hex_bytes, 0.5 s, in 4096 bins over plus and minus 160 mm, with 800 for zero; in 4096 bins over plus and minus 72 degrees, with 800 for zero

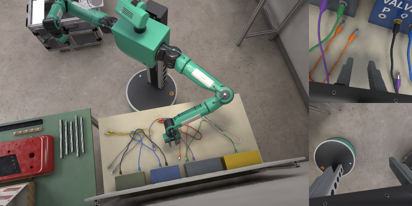R -643 1171 857, 0 100 0, -85 0 53, 110. L 89 1435 220, 13 89 -43, -96 0 -29, 29. Base. Camera 1546, -3 94 35, 100 3 0

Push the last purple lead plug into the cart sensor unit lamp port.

8008048008008008000004C6C3180684280E782B4E800800800
